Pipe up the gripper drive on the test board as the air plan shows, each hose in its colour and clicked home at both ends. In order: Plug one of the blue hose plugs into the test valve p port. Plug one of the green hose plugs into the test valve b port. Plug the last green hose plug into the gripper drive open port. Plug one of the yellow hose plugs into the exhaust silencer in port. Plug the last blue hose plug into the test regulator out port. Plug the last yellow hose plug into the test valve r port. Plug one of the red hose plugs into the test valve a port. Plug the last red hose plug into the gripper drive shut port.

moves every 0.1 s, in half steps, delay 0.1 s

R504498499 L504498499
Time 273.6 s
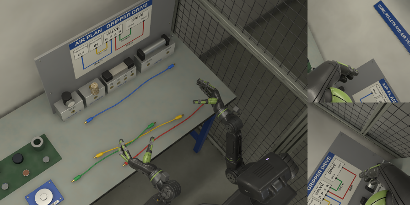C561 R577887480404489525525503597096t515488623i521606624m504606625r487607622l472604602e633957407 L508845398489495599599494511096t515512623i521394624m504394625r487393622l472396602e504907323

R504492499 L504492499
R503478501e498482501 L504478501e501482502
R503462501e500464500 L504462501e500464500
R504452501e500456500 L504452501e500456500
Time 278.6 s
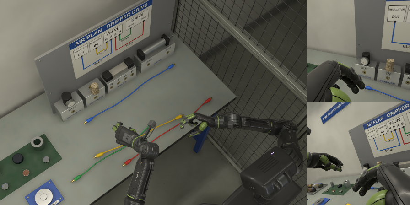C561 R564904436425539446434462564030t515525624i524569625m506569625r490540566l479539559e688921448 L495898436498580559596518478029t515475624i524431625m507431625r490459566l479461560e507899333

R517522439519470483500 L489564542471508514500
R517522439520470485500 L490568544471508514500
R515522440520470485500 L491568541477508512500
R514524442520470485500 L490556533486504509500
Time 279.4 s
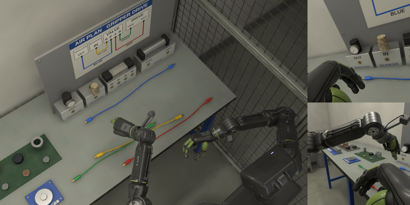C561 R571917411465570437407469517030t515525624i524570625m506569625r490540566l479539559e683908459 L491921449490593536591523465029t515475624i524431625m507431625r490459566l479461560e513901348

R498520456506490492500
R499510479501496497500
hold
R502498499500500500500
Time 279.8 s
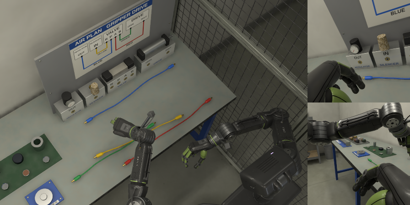C561 R571921403472573438404472510030t515525624i524570625m506569625r490540566l479539559e676910459 L491921449491593536591523465029t515475624i524431625m507431625r490459566l479461560e513901348

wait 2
R501498497
hold
R502496495 L501496497
hold
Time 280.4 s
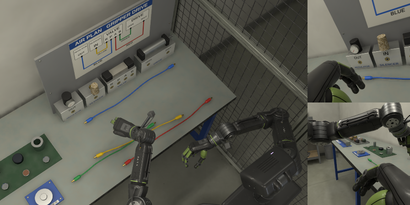C561 R571921404472573438404472510030t515525624i524570625m506569625r490540566l479539559e676910459 L491921449491593536591523465029t515475624i524431625m507431625r490459566l479461560e513901348

hold
L501496497
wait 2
Re497524486
Re493552468
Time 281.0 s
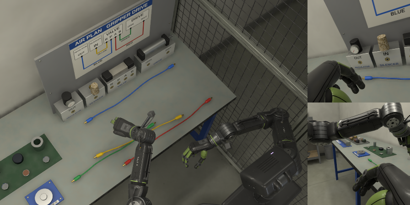C561 R571920403472573438404472510030t515525624i524570625m506569625r490540566l479539559e676910459 L491921449491593536591523465029t515475624i524431625m507431625r490459566l479461560e513901348

Re490564459
Re486566454
R501498496e482566447 Le497494499
Re476564443
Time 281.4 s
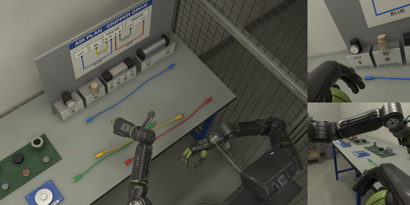C561 R571920403472573437404472510030t515525624i524570625m506569625r490540566l479539559e675923451 L491921449491593536591523465029t515475624i524431625m507431625r490459566l479461560e513901348

R499498498e472560438
Re466558433
Re461554431
R501498497e455550427
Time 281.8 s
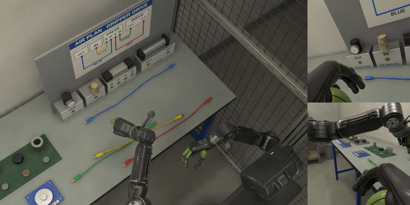C561 R571920403472573437404472510030t515525624i524570625m506569625r490540566l479539559e669937437 L491921449491593536591523465029t515475624i524431625m507431625r490459566l479461560e512900348

Re452542423
Re448534423
Re450526430
hold
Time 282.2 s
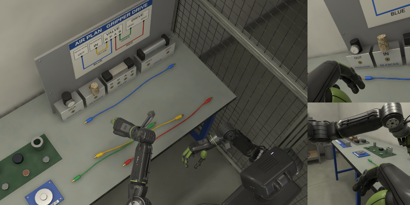C561 R571920403472573437404472510030t515525624i524570625m506569625r490540566l479539559e660946420 L491921449491593536591523465029t515475624i524431625m507431625r490459566l479461560e512900348

Re488502489
hold
R502496499
hold
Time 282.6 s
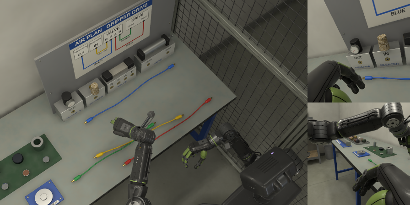C561 R571920403472573437404473510030t515525624i524570625m506569625r490540566l479539559e656948415 L491921449491593536591523465029t515475624i524431625m507431625r490459566l479461560e512900348

B502499497
B508496488
B518492474
B527487459
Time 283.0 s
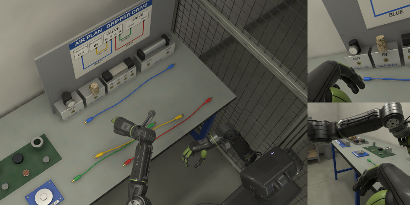C561 R572920404472573438405473511030t515525624i524570625m506569625r490540566l479539559e656948416 L492921451491593537590523464029t515475624i524431625m507431625r490459566l479461560e512900351

B535482447
B541478438
B545476431
B546475428
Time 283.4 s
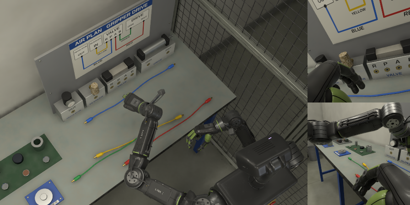C561 R577920429463573443407473526030t515525624i524570625m506569625r490540566l479539559e663948427 L506921488497593537584523450029t515475624i524431625m507431625r490459566l479461560e511900385

B546475429
B544477433
B539480440
B533483449
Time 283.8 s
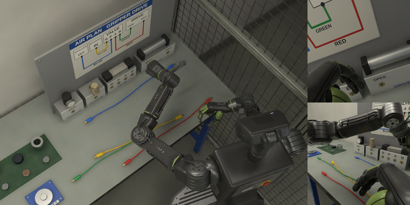C561 R592920461451573452415473545030t515525624i524570625m506569625r490540566l479539559e675948440 L535921533505593537571523433029t515475624i524431625m507431625r490459566l479461560e517900431

B525487461
B516492476
B506497490
R495498493502500499500
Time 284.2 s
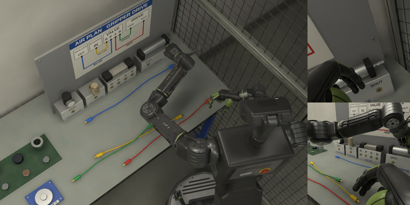C561 R604920477445573458421473555030t515525624i524570625m506569625r490540566l479539559e683948446 L556921556509593536562523425029t515475624i524431625m507431625r490459566l479461560e525900457

hold
hold
hold
hold
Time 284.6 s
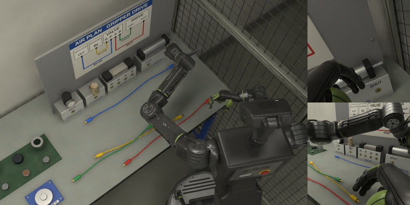C561 R603920476446573459421472555030t515525624i524570625m506569625r490540566l479539559e683948446 L556921555509593536562523425029t515475624i524431625m507431625r490459566l479461560e525900457

hold
hold
hold
hold
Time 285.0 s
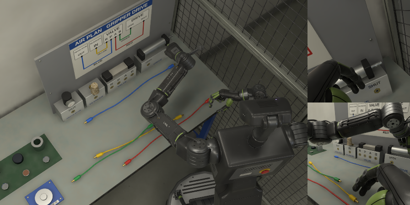C561 R604920477445573459421472555030t515525624i524570625m506569625r490540566l479539559e683948446 L556921556509593536562523425029t515475624i524431625m507431625r490459566l479461560e526900457

L497522497497500499500
L490550497493500498500
L485576495484498497500
L483590493478498497500
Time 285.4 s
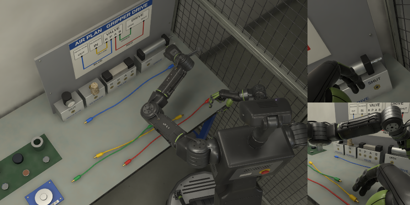C561 R604920477446573459421472555030t515525624i524570625m506569625r490540566l479539559e683948446 L555926555510594534562521425029t515475624i524431625m507431625r490459566l479461560e526902456

L485580495478500497500
L490558495484500497500e510506505
L494530496491500499500
hold
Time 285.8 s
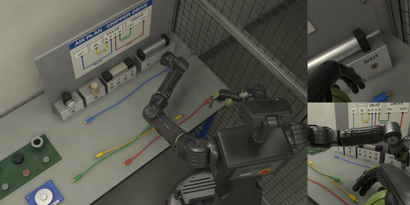C561 R604920477446573459421472555030t515525624i524570625m506569625r490540566l479539559e683948446 L552944554512597519563507423029t515475624i524431625m507431625r490459566l479461560e528905456

hold
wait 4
L502496499
hold
hold
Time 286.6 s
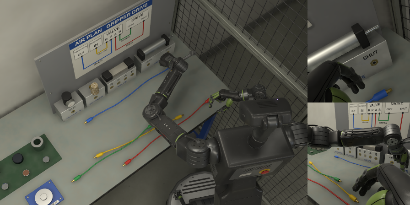C561 R604920477446573459421472555030t515525624i524570625m506569625r490540566l479539559e683948446 L551945554512598518563506423029t515475624i524431625m507431625r490459566l479461560e528905457

hold
L502498499e497490503
Le490472508
L501496497e484456510
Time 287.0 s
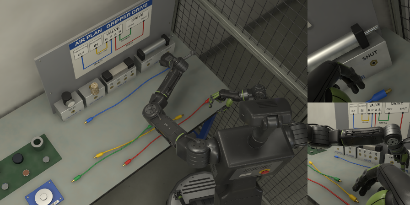C561 R604920477446573459421472555030t515525624i524570625m506569625r490540566l479539559e683948446 L551945554512598518563506423029t515475624i524431625m507431625r490459566l479461560e528904457

Le484450510
L501496497e489454510
L502496499e493456511
Le495452510
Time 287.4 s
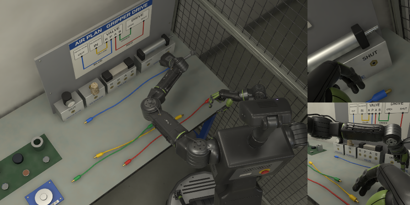C561 R604920477446573459421472555030t515525624i524570625m506569625r490540566l479539559e683948446 L551945554512598518563506423029t515475624i524431625m507431625r490459566l479461560e525895459

Le497450510
L501494497e502454512
Le503454509
L504496499e508452512
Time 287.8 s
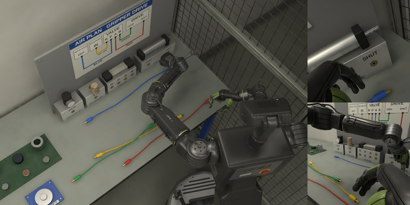C561 R604920477446573459421472555030t515525624i524570625m506569625r490540566l479539559e683948446 L551945554512598518564506423029t515475624i524431625m507431625r490459566l479461560e524884461

Le513454514
L502496499501500502500
hold
L501500496500500500500
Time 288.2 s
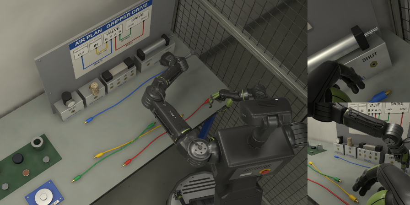C561 R604920477446573459421472555030t515525624i524570625m506569625r490540566l479539559e683948445 L551945554512598518564506423029t515475624i524431625m507431625r490459566l479461560e525875463

hold
hold
L501510508
L500526519
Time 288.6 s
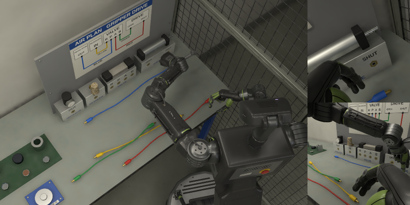C561 R604920477446573459421472555030t515525624i524570625m506569625r490540566l479539559e683948445 L551945554512598518564506423029t515475624i524431625m507431625r490459566l479461560e525876463

L502546525e534528520
L502556525
L505550515
L506540504
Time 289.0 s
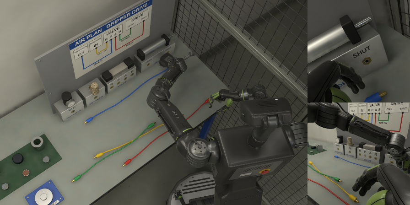C561 R604920477446573459421472555030t515525624i524570625m506569625r490540566l479539559e683948446 L551956560512598517563506423029t515475624i524431625m507431625r490459566l479461560e531882466

L502530499
L501524497
L501516496
hold
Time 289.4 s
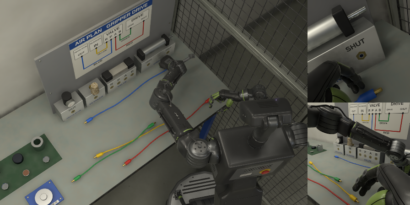C561 R604920476446573459421472555030t515525624i524570625m506569625r490540566l479539559e683948445 L552961560512598518563506423029t515475624i524431625m507431625r490459566l479461560e534886467

Lt500502501
hold
L499514498t500496501i500506500m500506500
L500508500t500498500i500503500m500501500
